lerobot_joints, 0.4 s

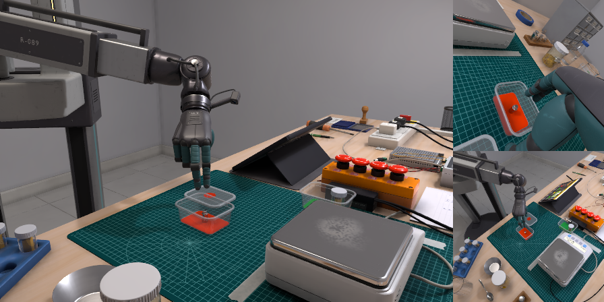R joints -73 79 95 -42 -74 94, 345 547 85, 8 5 -100, 98 -17 7, 75, tips 15 2 122, 23 90 123, 6 92 123, -9 32 78, -19 32 71. Torso joints 635. Camera 1028 499 353, -95 13 -30, 13 99 0
{"j1.pos": -72.7, "j2.pos": 79.1, "j3.pos": 95.4, "j4.pos": -42.2, "j5.pos": -74.0, "j6.pos": 94.0, "grip.pos": 80, "thumb_x.pos": 15.3, "thumb_y.pos": 1.7, "thumb_z.pos": 122.3, "index_x.pos": 23.3, "index_y.pos": 90.4, "index_z.pos": 122.6, "middle_x.pos": 5.8, "middle_y.pos": 92.2, "middle_z.pos": 123.2, "ring_x.pos": -8.9, "ring_y.pos": 31.7, "ring_z.pos": 78.1, "little_x.pos": -18.8, "little_y.pos": 32.2, "little_z.pos": 70.6, "t1.pos": 635.3}

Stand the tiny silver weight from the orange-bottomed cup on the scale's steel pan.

{"j1.pos": -69.0, "j2.pos": 78.8, "j3.pos": 92.1, "j4.pos": -40.2, "j5.pos": -68.2, "j6.pos": 79.3, "grip.pos": 66, "thumb_x.pos": 15.3, "thumb_y.pos": 10.8, "thumb_z.pos": 122.3, "index_x.pos": 23.3, "index_y.pos": 87.2, "index_z.pos": 123.3, "middle_x.pos": 5.8, "middle_y.pos": 84.8, "middle_z.pos": 123.2, "ring_x.pos": -9.0, "ring_y.pos": 31.8, "ring_z.pos": 77.9, "little_x.pos": -18.2, "little_y.pos": 32.4, "little_z.pos": 70.7, "t1.pos": 635.3}
